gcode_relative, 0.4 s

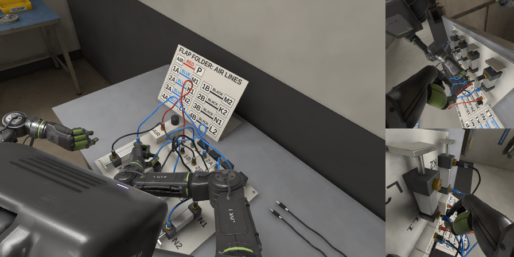R 535 71 79, 68 -55 -49, 63 77 0, 0, tips 14 36 124, 18 56 125, 6 45 62, -10 44 56, -22 42 51. L 505 280 176, 71 -62 -34, 66 76 0, 11, tips 15 -28 124, 15 -66 125, 6 -43 74, -10 -40 66, -21 -39 60. Base. Camera -16 -129 826, 70 8 -71, 17 -98 6

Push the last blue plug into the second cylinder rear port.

T1 G91 G1 X-0.6 Y1.0 Z-0.5
T2 G91 G1 X0.0 Y0.0 Z0.0 A0.0 B0.0 C0.0 S11.4
